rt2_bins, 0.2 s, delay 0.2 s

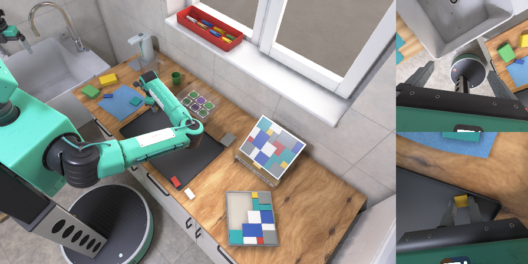R 580 -82 20, 1 0 -100, 96 29 1, 25. L 348 508 303, 0 0 -100, 59 -80 0, 110. Base. Camera -38 -731 1065, 48 29 -83, 52 -85 0

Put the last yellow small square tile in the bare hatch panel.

0 123 110 140 128 128 127 209 128 128 128 128 128 128 0 128 128 128
